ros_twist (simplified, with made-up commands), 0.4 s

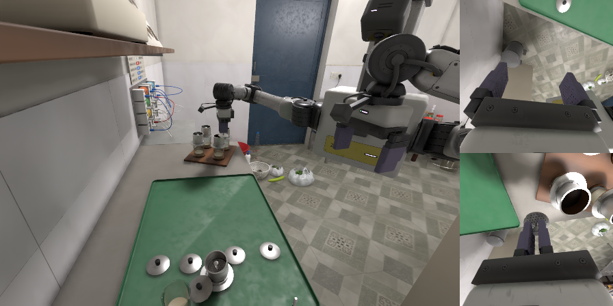R 253 -518 1002, 0 1 -100, -63 -78 -1, 10. L 475 71 1152, 0 0 -100, -52 -86 0, 94. Base. Camera 940 123 1329, -68 -59 -43, -66 75 2

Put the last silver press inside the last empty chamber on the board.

right_twist: {linear: {x: -0.083, y: -0.143, z: -0.015}, angular: {x: 0.00, y: 0.00, z: 0.00}}
right_gripper: {position: 0.000}
left_twist: {linear: {x: 0.000, y: 0.000, z: 0.000}, angular: {x: 0.00, y: 0.00, z: 0.00}}
left_gripper: {position: 0.094}
cmd_vel: {linear: {x: 0.000, y: 0.000}, angular: {z: 0.000}}
